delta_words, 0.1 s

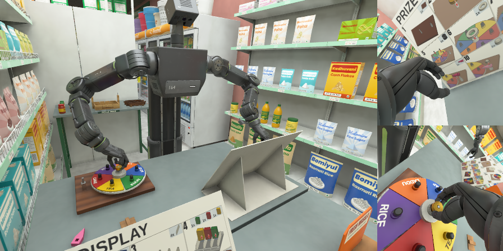R -295 453 741, 0 100 0, 94 0 35, 20, tips 14 24 104, 21 56 105, 5 57 105, -8 34 52, -17 33 47. L 383 417 910, 0 100 0, -71 0 70, 31, tips 13 -17 105, 20 -61 106, 6 -61 106, -9 -34 56, -18 -33 50. Base. Camera 540, 1 32 95, 100 -3 0

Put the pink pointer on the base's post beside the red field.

R near 1 cw 33 close 15t501518494i497489497m499490497r500500499l500500499 L right 1 down 1 tipaway 0 close 1t501500500r500500500l500500500 B500500500
